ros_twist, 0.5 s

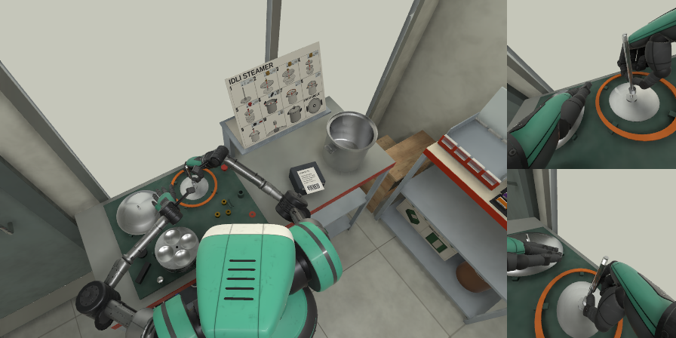R 620 -47 75, -11 33 -94, 94 34 0, 0, tips 18 35 106, 19 53 108, 6 45 64, -10 42 57, -22 41 52. L 547 56 60, 7 -25 -97, -96 -26 0, 28, tips 56 -104 74, 26 -140 101, 4 -154 102, -17 -145 98, -39 -120 89. Base. Camera -116 91 1252, 46 -28 -84, -52 -86 0

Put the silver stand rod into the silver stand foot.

right_twist: {linear: {x: -0.001, y: 0.004, z: -0.015}, angular: {x: 0.10, y: -0.05, z: 0.00}}
right_gripper: {position: 0.000}
right_thumb: {thumb_x: 0.000, thumb_y: 0.000, thumb_z: 0.000}
right_index: {index_x: -0.001, index_y: -0.003, index_z: 0.000}
right_middle: {middle_x: 0.000, middle_y: 0.000, middle_z: 0.000}
right_ring: {ring_x: 0.000, ring_y: 0.000, ring_z: 0.000}
right_little: {little_x: 0.000, little_y: 0.000, little_z: 0.000}
left_twist: {linear: {x: 0.000, y: 0.000, z: 0.000}, angular: {x: 0.00, y: 0.00, z: 0.00}}
left_gripper: {position: 0.028}
left_thumb: {thumb_x: 0.000, thumb_y: 0.000, thumb_z: 0.000}
left_index: {index_x: 0.000, index_y: 0.000, index_z: 0.000}
left_middle: {middle_x: 0.000, middle_y: 0.000, middle_z: 0.000}
left_ring: {ring_x: 0.000, ring_y: 0.000, ring_z: 0.000}
left_little: {little_x: 0.000, little_y: 0.000, little_z: 0.000}
cmd_vel: {linear: {x: 0.000, y: 0.000}, angular: {z: 0.000}}
